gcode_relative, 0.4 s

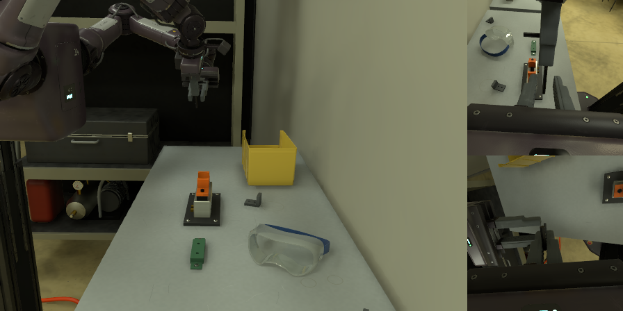R 437 110 302, 4 50 -87, -7 -86 -50, 4. L 438 145 279, -8 -86 -50, -100 9 1, 24. Base. Camera 505 -1014 460, 4 95 -30, 100 -3 2

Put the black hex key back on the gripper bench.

T1 G91 G1 X0.0 Y0.0 Z0.0 A0.0 B0.0 C0.0 S0.0
T2 G91 G1 X-1.8 Y-7.3 Z-4.7
